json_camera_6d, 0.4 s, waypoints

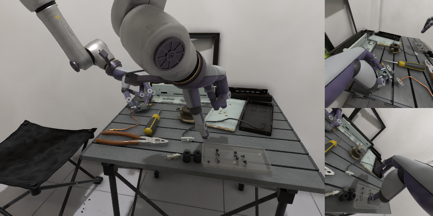R 108 18 485, 36 80 48, 45 -59 67, 87, tips 17 0 137, 27 105 138, 6 102 138, -11 30 88. L -80 -16 770, 20 95 -23, -95 13 -28, 31, tips 17 -29 136, 24 -73 137, 6 -79 137, -11 -28 70. Camera 320, -1 -91 -40
{"right": {"position": [0.108, 0.018, 0.485], "rotation": [-0.820, 0.026, 0.572, 0.447, -0.595, 0.668], "gripper": 0.087, "thumb": [0.017, 0.000, 0.137], "index": [0.027, 0.105, 0.138], "middle": [0.006, 0.102, 0.138], "ring": [-0.011, 0.030, 0.088]}, "left": {"position": [-0.080, -0.016, 0.770], "rotation": [0.234, -0.272, -0.933, -0.952, 0.128, -0.277], "gripper": 0.031, "thumb": [0.017, -0.029, 0.136], "index": [0.024, -0.073, 0.137], "middle": [0.006, -0.079, 0.137], "ring": [-0.011, -0.028, 0.070]}}

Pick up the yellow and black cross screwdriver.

{"right": {"position": [0.084, 0.005, 0.500], "rotation": [-0.916, 0.236, 0.325, 0.077, -0.690, 0.720], "gripper": 0.073, "thumb": [0.017, 0.007, 0.137], "index": [0.027, 0.095, 0.138], "middle": [0.005, 0.094, 0.138], "ring": [-0.011, 0.031, 0.089]}, "left": {"position": [-0.080, -0.010, 0.770], "rotation": [0.235, -0.270, -0.934, -0.953, 0.126, -0.276], "gripper": 0.015, "thumb": [0.014, -0.048, 0.130], "index": [0.025, -0.069, 0.136], "middle": [0.004, -0.063, 0.131], "ring": [-0.011, -0.028, 0.071]}}
